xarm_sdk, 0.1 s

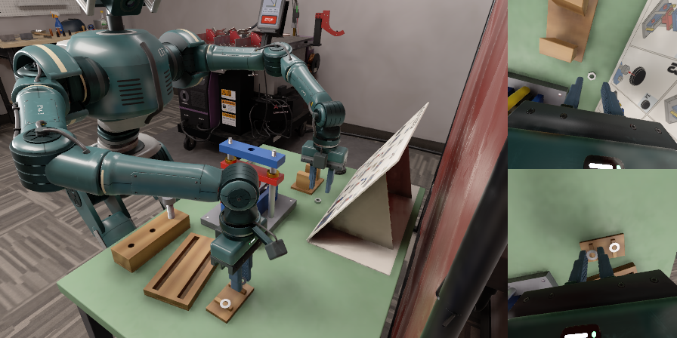R 582 -226 46, 0 0 -100, -1 -100 0, 19. L 585 157 55, 0 0 -100, 100 9 0, 34. Base. Camera 827 -572 522, -47 74 -49, 84 54 1
right.set_servo_cartesian([582.1, -226.1, 45.7, -179.9, -0.2, -0.4])
right.set_gripper_position(148)
left.set_servo_cartesian([584.8, 156.5, 55.5, 179.8, -0.2, 95.0])
left.set_gripper_position(263)
base.move(0.0, 0.0, 0.0)

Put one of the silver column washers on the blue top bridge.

right.set_servo_cartesian([580.8, -224.0, 76.4, -179.9, -0.1, -0.3])
right.set_gripper_position(110)
left.set_servo_cartesian([584.7, 156.5, 55.5, 179.8, -0.2, 95.0])
base.move(0.1, 0.0, 0.0)
